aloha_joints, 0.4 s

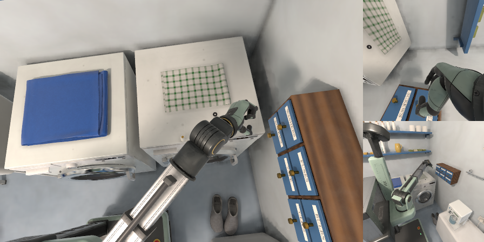R joints -42 103 139 146 -13 -46 -47, 707 524 335, 72 -18 -67, 24 97 -1, 20, tips 16 23 107, 17 71 108, 6 43 75, -10 41 66. Torso joints 674. Camera 495 321 1034, -2 32 -95, 99 -11 -6
[-0.737, 1.789, 0.139, 0.146, -0.220, -0.803, -0.826, 0.21, 0.016, 0.023, 0.107, 0.017, 0.071, 0.108, 0.006, 0.043, 0.075, -0.010, 0.041, 0.066, 0.674]

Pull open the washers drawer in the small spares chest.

[-0.595, 1.701, 0.151, 0.158, 0.169, -0.591, -1.382, 0.21, 0.016, 0.023, 0.107, 0.017, 0.071, 0.108, 0.006, 0.043, 0.075, -0.010, 0.041, 0.066, 0.674]
